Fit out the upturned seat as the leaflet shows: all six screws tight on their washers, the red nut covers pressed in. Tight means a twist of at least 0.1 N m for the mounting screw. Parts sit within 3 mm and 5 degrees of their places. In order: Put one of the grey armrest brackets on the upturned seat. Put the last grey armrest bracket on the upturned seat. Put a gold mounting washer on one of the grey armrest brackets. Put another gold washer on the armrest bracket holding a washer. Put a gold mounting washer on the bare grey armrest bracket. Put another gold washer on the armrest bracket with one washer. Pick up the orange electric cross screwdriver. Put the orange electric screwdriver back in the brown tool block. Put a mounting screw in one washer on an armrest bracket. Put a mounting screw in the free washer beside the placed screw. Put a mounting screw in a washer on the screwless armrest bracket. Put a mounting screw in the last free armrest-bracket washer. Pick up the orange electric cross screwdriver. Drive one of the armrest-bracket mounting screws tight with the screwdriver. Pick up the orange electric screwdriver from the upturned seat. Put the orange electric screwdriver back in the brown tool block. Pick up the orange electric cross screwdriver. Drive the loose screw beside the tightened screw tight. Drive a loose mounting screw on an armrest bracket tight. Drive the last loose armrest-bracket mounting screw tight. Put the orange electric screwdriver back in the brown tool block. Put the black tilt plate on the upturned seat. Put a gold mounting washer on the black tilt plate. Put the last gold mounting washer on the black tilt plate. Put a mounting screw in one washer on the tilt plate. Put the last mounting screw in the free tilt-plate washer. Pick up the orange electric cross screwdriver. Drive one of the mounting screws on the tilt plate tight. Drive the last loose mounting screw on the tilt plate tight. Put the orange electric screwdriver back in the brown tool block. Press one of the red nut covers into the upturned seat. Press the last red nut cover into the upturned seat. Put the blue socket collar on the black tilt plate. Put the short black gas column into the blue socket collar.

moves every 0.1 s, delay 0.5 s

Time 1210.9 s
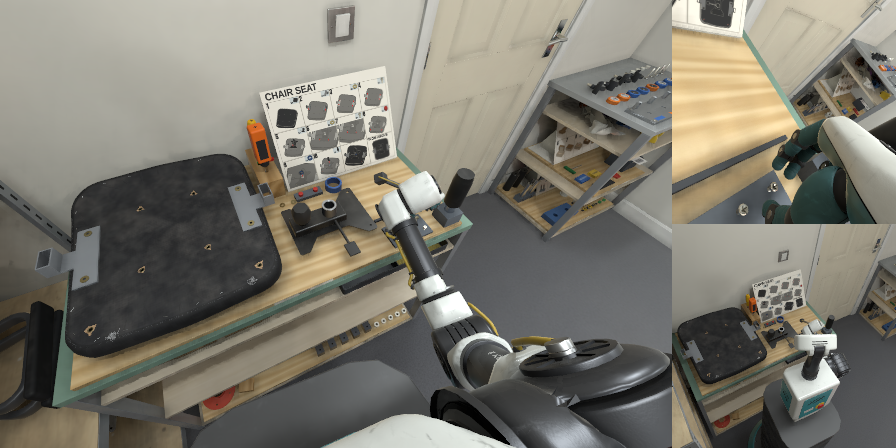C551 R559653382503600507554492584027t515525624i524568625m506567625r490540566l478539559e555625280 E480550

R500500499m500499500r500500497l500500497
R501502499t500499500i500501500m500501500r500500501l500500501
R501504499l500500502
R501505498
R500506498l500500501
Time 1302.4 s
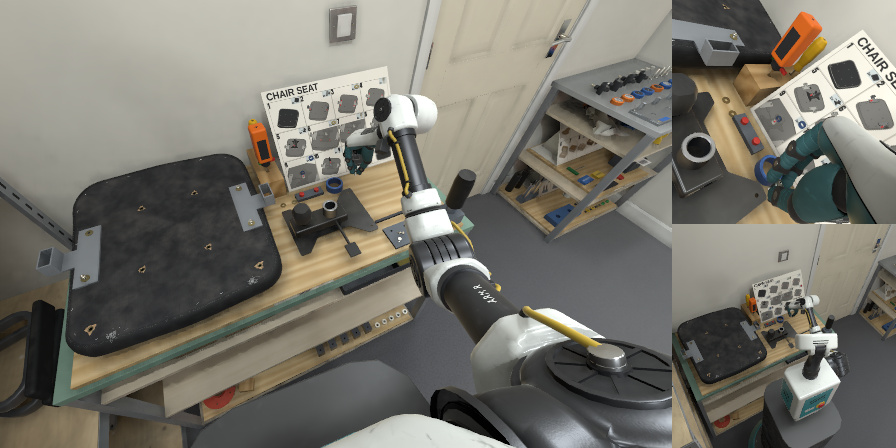C551 R511625398493600504415492552001t515538625i524553626m507556625r490542559l478541554e542604310 E480550

B500512562
B501510552
B501508541
B500505525
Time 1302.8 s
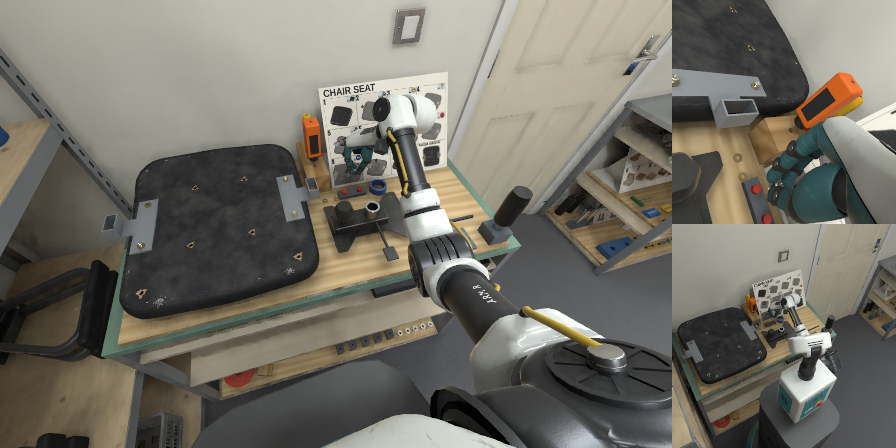C552 R508629400494600504414493551001t515538625i524553626m507556625r490542559l478541554e541607313 E480550

B500502512
B503501511
B506503523
B510506539
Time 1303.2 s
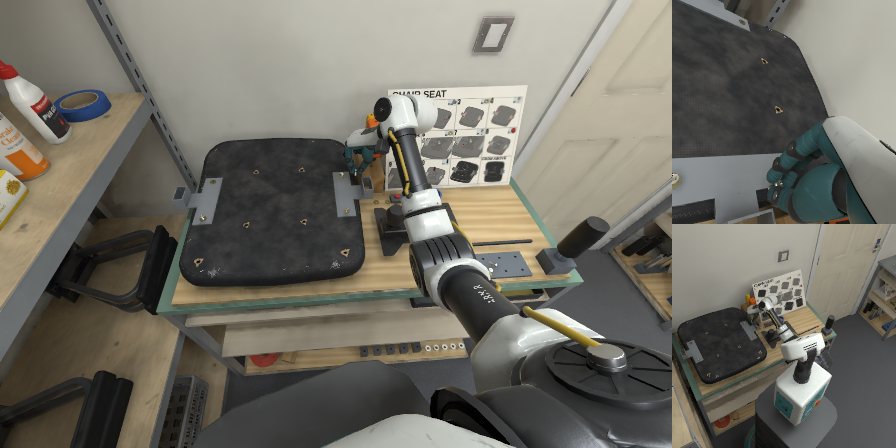C551 R513627400494600504414493551001t515538625i524553626m507556625r490542559l478541554e546605312 E480550

B513508553
B516510563
B516511567
B517511569
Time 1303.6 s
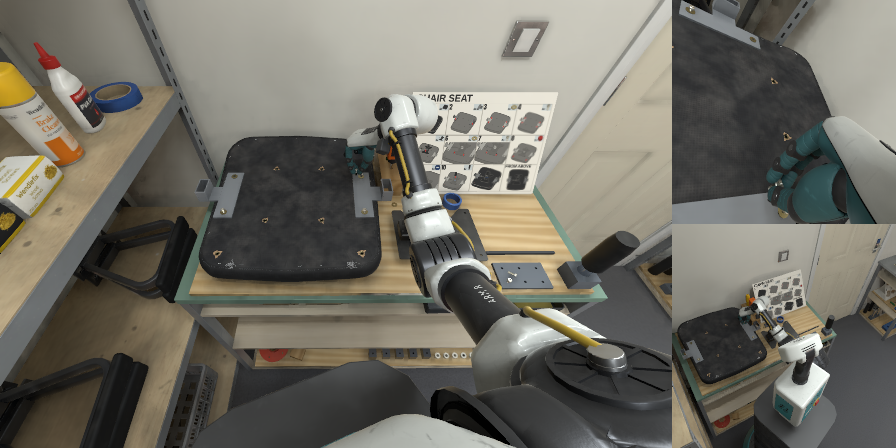C552 R515629398494600504415492552001t515538625i524553626m507556625r490542559l478541554e546608310 E480550

B516510565
B514509557
B510507545
B507504531
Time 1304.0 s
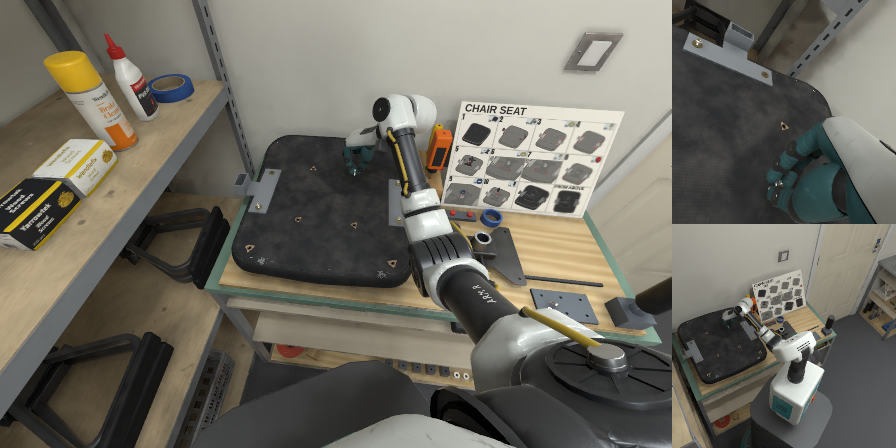C553 R508626397493600504414492550001t515538625i524553626m507556625r490542559l478541554e542605310 E480550

B504502515
hold
hold
hold
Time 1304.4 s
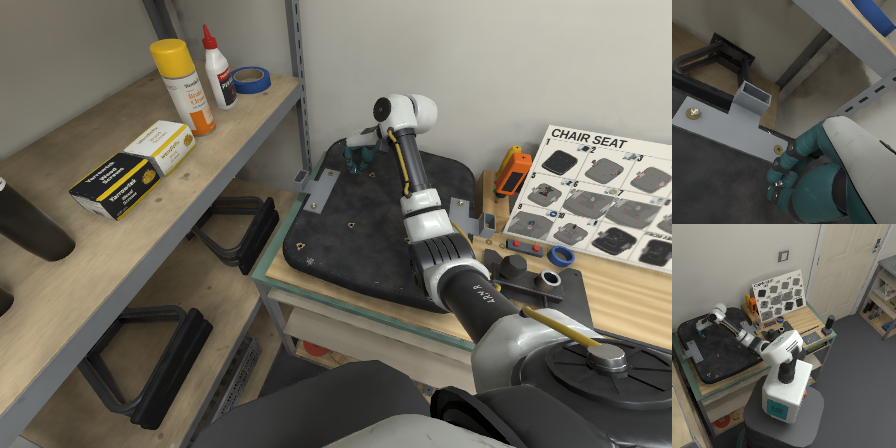C550 R514624402494600504414493551001t515539625i524553626m507556625r490542559l478541554e547602314 E480550

hold
hold
R499501504
R499503509
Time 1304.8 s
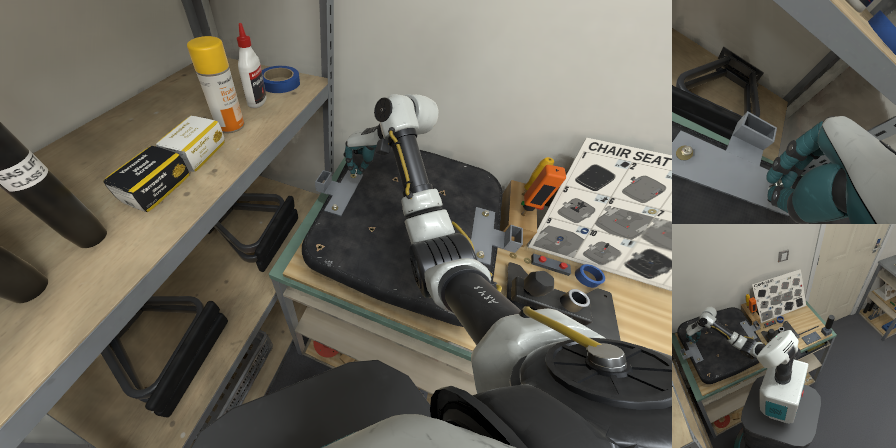C551 R512626401494600504415493552001t515539625i524553626m507556625r490542559l478541554e544605313 E480550

R498506516
R497510520
R498511520500501500500
R498509517t500507498m499496498
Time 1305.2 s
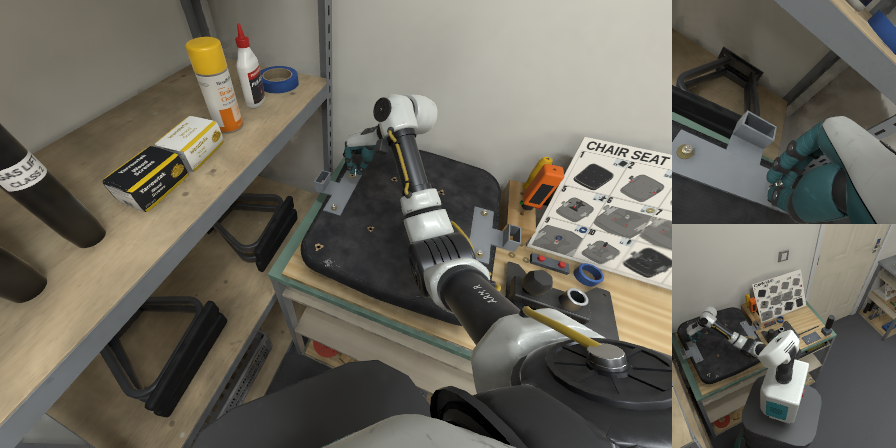C551 R511626402494600504415493552001t515539625i524553626m507556625r490542559l478541554e543605314 E480550

R499505513
R499503509
hold
R499499500
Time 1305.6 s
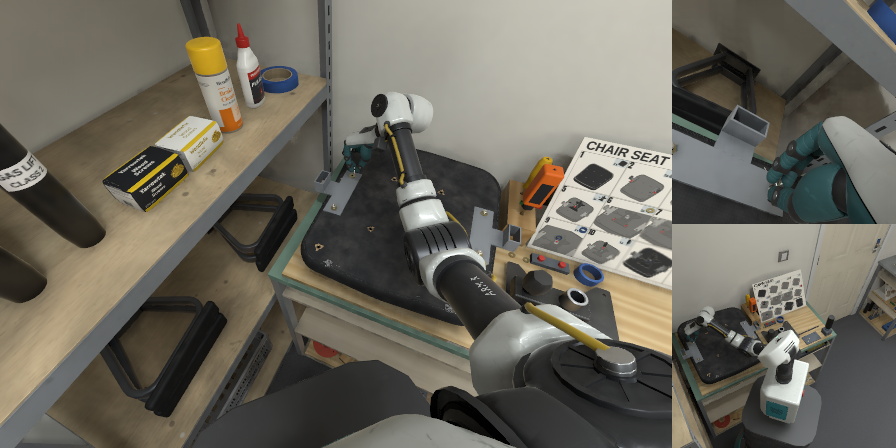C551 R511629408493600504415492552001t515539625i524553626m507556625r490542559l478541554e540600318 E480550

hold
hold
hold
hold
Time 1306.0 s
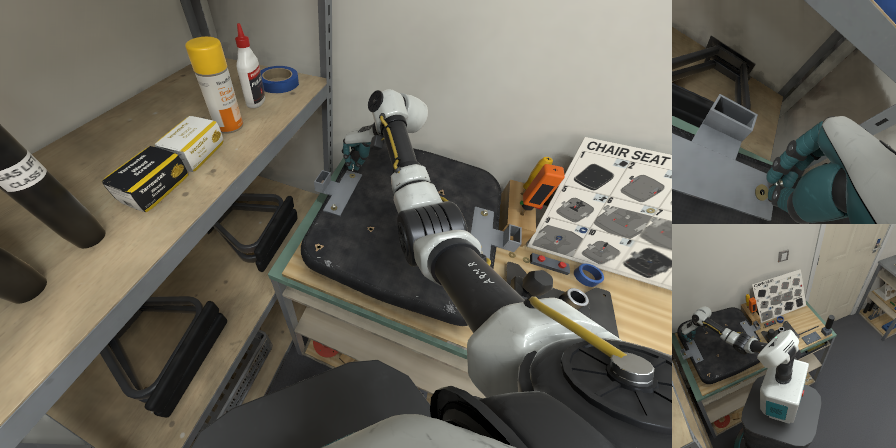C551 R511633414493600503415493553000t515539625i524553626m506556625r490542559l478541554e537593322 E480550

hold
R498497498
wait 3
R500499498499500500500
R500501497
R500503497498500500500
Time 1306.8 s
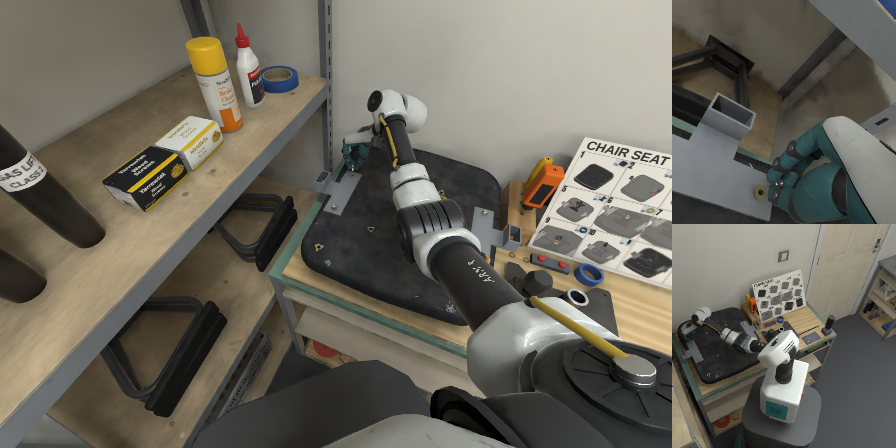C551 R510633415493600504415493553000t515539625i524553626m506556625r490542559l478541554e536593322 E480550

R501505496497500500500
R500504497
R500502498498500500500
hold
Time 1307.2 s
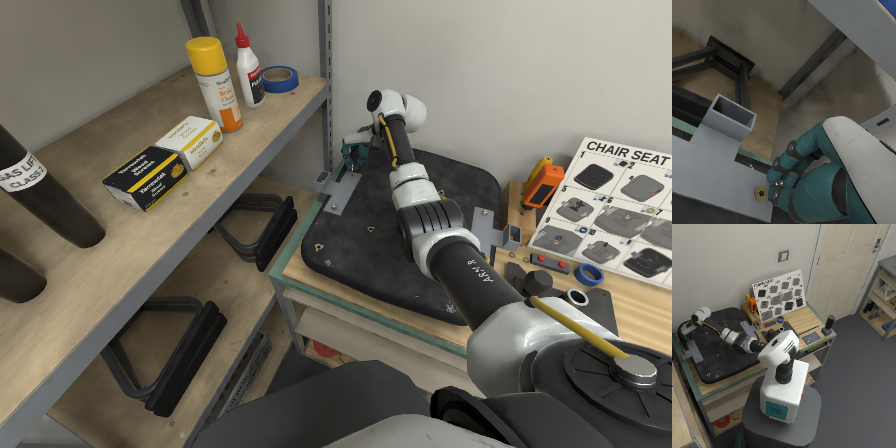C551 R510633414493600503415493553000t515539625i524553626m506556625r490542559l478541554e536593322 E480550

hold
hold
R499499498
R499500498
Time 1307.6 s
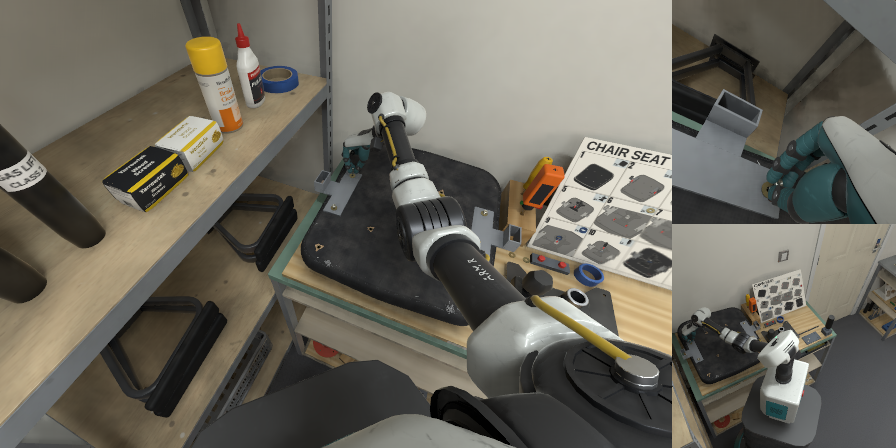C551 R511636414493600500415495553000t515539625i524553626m506556625r490542559l478541554e536592323 E480550

R499500499
R500500499
hold
hold
R499498498
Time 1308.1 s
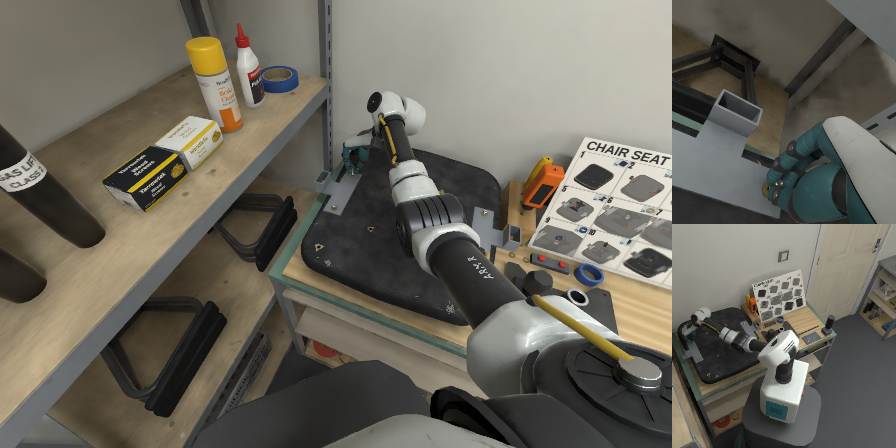C551 R510636414493600499415495553000t515539625i524553626m506556625r490542559l478541554e536591323 E480550

hold
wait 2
R499499499
hold
R500500499
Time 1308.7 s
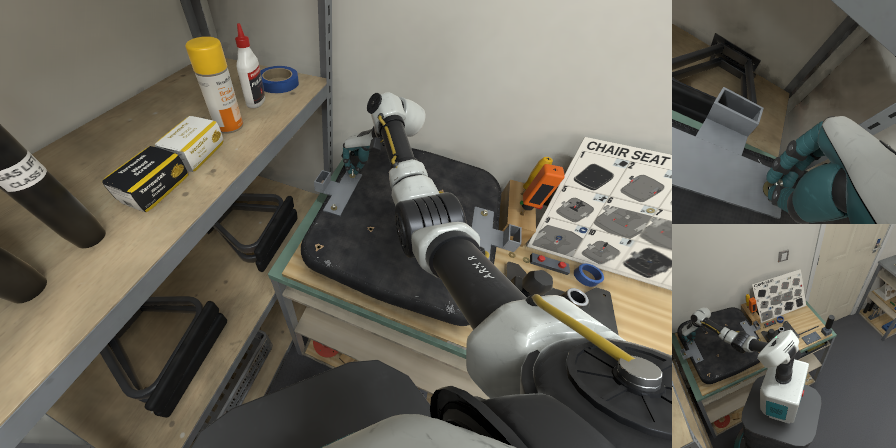C551 R510637414493600499415495553000t515539625i524553626m506556625r490542559l478541554e535590323 E480550

R500500498
R500500498
R500500498
R500500498
R499500498
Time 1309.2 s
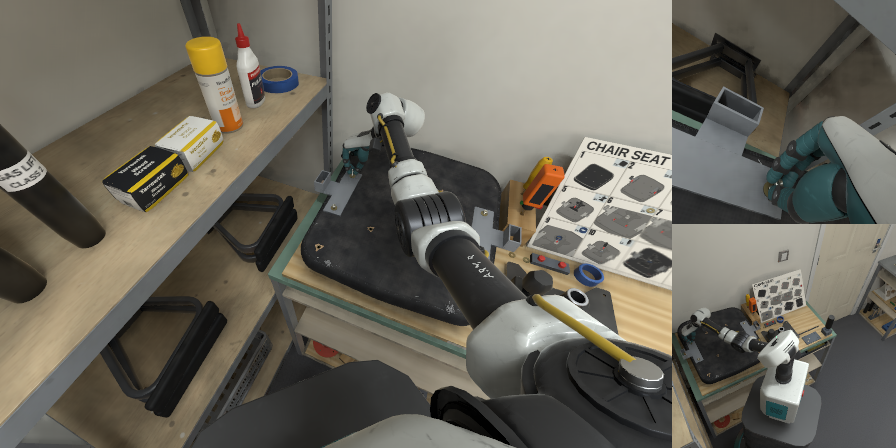C551 R510637414493600499415495553000t515539625i524553626m506556625r490542559l478541554e535590324 E480550

R499501498
R499501498
R499500498
R499499498
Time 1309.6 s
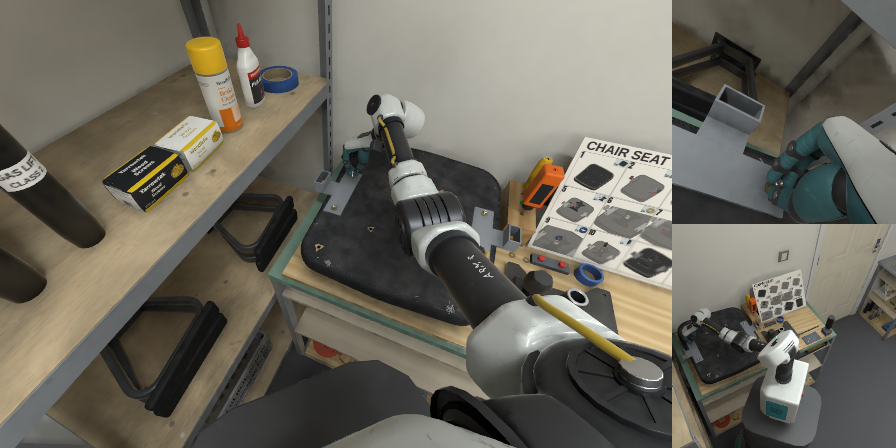C551 R510638414493600499415495553000t515539625i524553626m506556625r490542559l478541554e535590324 E480550

hold
hold
hold
Rt499503499i499498499m500498499
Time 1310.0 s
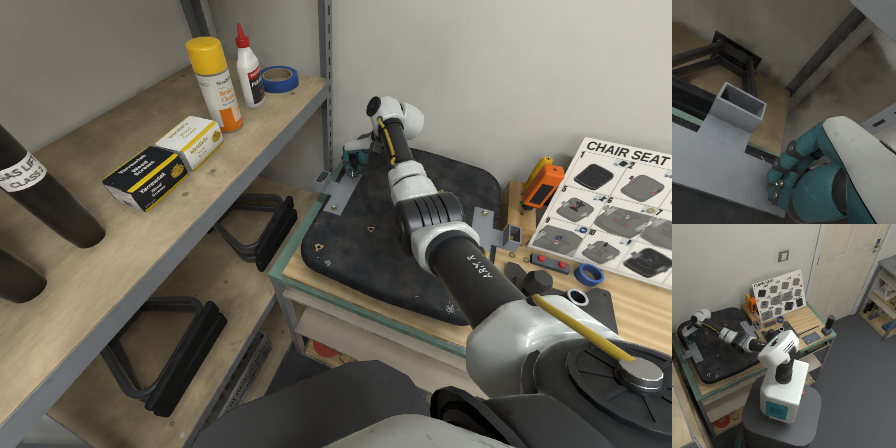C551 R510639414493600499415495553000t515539625i524553626m506556625r490542559l478541554e535590323 E480550

Rt500499500i500499500m500499500
Rt500498500i500502500m500502500
Rt500496500i500505500m500504500
Rt500490500i502514501m500511500r500499502l500500501
Ri500513500m500512500r500500502l500500502
Rt500493499i500508499m500507500r500501503l500500503
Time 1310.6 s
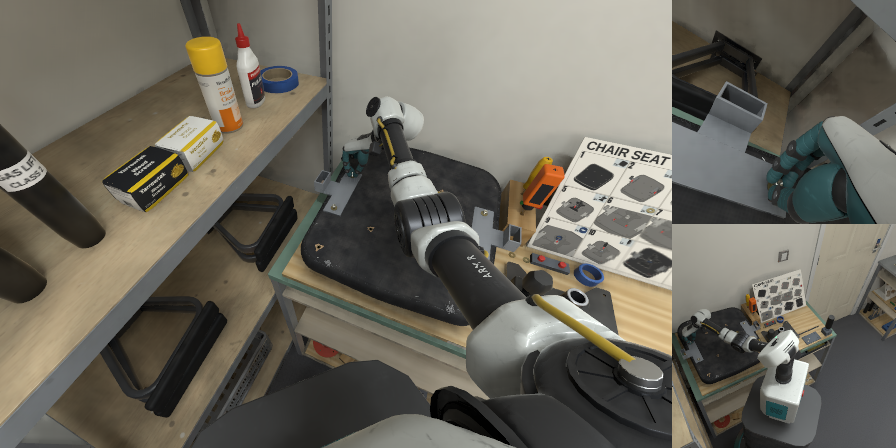C551 R510640414493600499415495553001t515539625i524553626m506556625r490542559l478541554e535590323 E480550

Rt500498499i499502499m501500500r500500503l500500502
Rl500500502
Rm500498500r500500502
Ri500499500r500500502
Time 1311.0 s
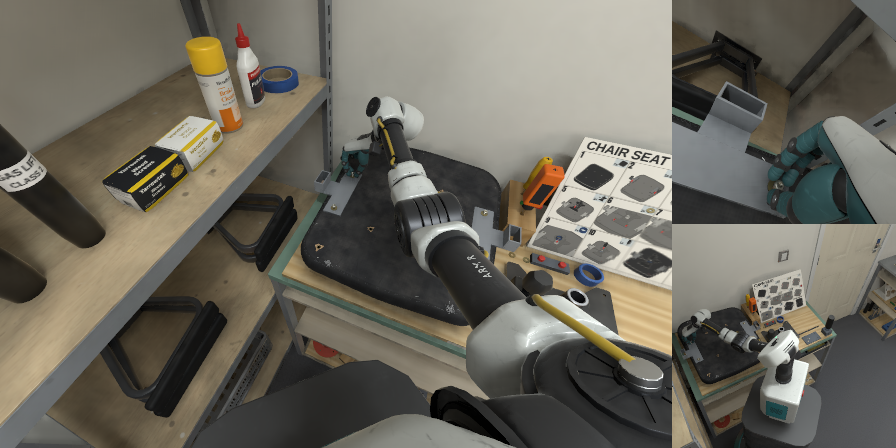C551 R510640414493600499415495553010t515534625i524558626m506561625r490542559l478541554e535590323 E480550

Rl500500501
R499497498r500499501
R499495498l501499501
R499493498r500499501
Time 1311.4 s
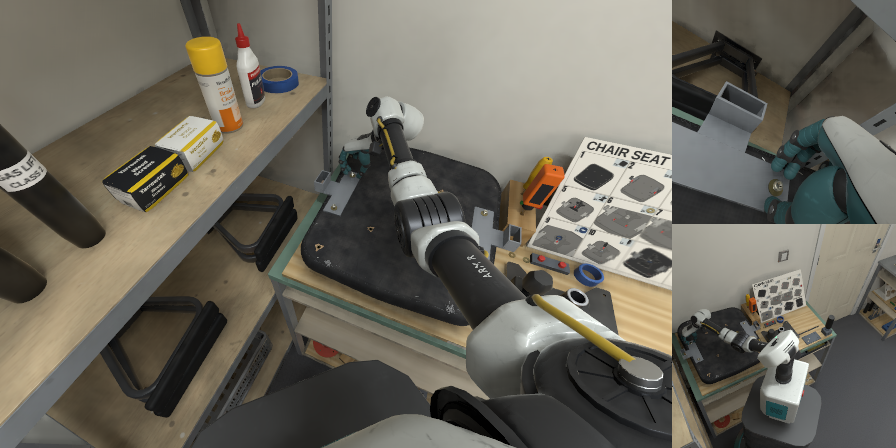C551 R510640414493600499415495553023t515528624i524566625m507566625r490542563l478541557e535590323 E480550

R500491498
R500492498l500499501
hold
hold
Rl501500500
